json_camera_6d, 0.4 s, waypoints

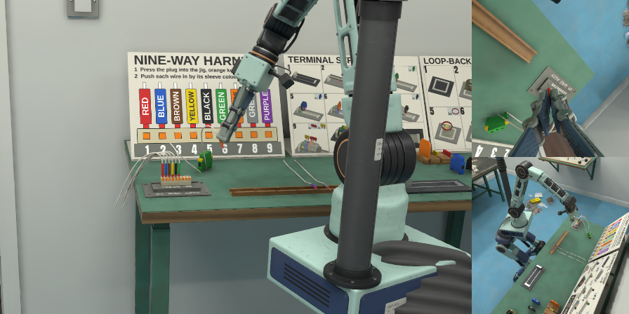R -23 -55 1516, -45 89 8, -27 -5 -96, 5. Base. Camera 520, 5 -96 -28
{"arm": {"position": [-0.023, -0.055, 1.516], "rotation": [0.850, 0.455, -0.264, -0.273, -0.048, -0.961], "gripper": 0.005}, "base": [0.000, 0.000, 0.000]}

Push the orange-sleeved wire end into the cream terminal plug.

{"arm": {"position": [-0.060, -0.045, 1.520], "rotation": [0.704, 0.682, 0.199, 0.103, 0.179, -0.978], "gripper": 0.000}, "base": [0.000, 0.000, 0.000]}
